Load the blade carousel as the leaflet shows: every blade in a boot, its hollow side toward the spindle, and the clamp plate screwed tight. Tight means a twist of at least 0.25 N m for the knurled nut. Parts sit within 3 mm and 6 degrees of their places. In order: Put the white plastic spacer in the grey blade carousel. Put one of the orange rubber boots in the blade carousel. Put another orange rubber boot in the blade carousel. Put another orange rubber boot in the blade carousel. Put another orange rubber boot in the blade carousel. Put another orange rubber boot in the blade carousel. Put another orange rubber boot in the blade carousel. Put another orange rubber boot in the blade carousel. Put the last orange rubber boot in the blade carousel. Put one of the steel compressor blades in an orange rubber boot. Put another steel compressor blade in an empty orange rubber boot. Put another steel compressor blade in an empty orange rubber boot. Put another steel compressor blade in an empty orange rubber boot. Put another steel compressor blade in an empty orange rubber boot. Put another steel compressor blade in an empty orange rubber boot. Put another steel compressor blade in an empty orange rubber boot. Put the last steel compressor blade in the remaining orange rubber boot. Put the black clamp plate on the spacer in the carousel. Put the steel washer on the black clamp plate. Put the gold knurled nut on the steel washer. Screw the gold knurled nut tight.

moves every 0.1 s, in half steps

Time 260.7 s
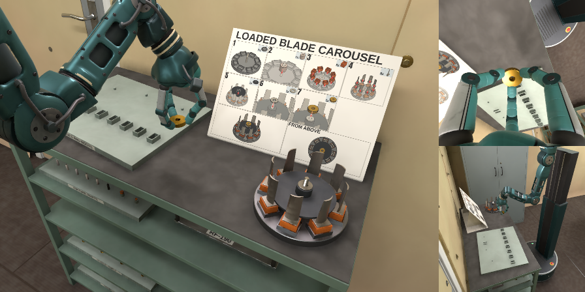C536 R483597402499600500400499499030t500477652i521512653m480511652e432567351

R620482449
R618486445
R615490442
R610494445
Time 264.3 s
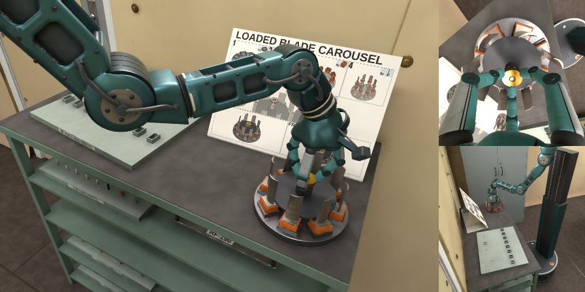C536 R547610371500600500400500497030t500477652i521512652m480511652e467556351

R501498501500508500500t501515493i480486489m519492491
R503498500500530503500t501515493i480486489m519492491
R501500499502556507500i480486489m519492491
R501502499504584514500t501515494i480486489m519492491
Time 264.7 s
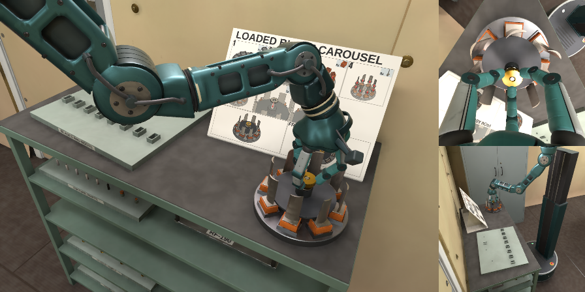C536 R548610371497600502404497526030t500477652i521512652m480511652e469554353

R501502499507602519500t501515494i480486489m519492491
R501504496514610520500t501515494i480486489m519492491
R498504493518610519500t501515494i480486489m519492491
R496504496516610512500t501514494i480486488m519492490
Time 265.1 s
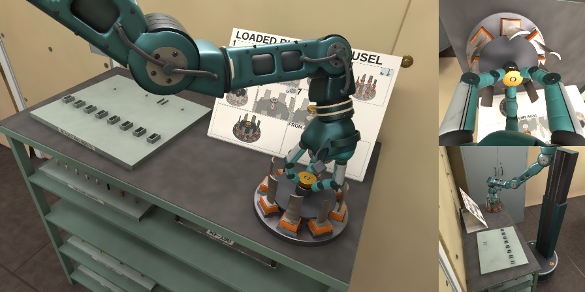C536 R548610370492598518453480586030t500478651i522513653m480512653e481544356

R494504498512612508500t501513495i479486488m520492490
R492504501507612504500t501513495i479486488m520492490
R492504503504610501500t501512496i479486488m520492490
R493504505503610500500t501512496i479486488m520492490
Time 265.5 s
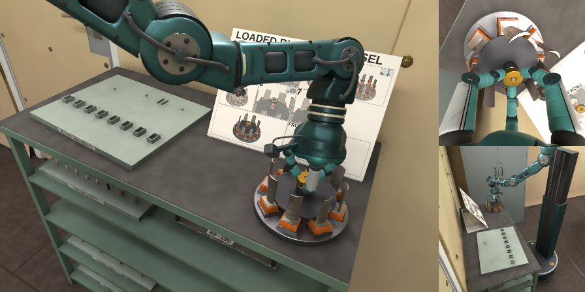C536 R548610370509597522532476592030t500479651i522513653m480511652e485539355

R493504507504608501500t501512496i479486488m520492490
R495504506504610501500t501512496i478486488m520493490
R496504507504610501500t501512496i478486488m520493490
R499504507503610500500t501512496i478486488m520493490
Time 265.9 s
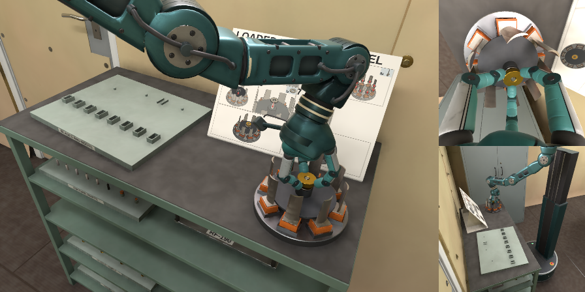C536 R547610370522597508589476539030t500479651i522513653m480511652e487537355

R501504508504610498500t501512496i478486487m520493490
R503502508504610498500t501511496i478486487m520493490
R503502508504610498500t501511496i478486487m520493490
R506502508503612497500t501511496i478486487m521494490
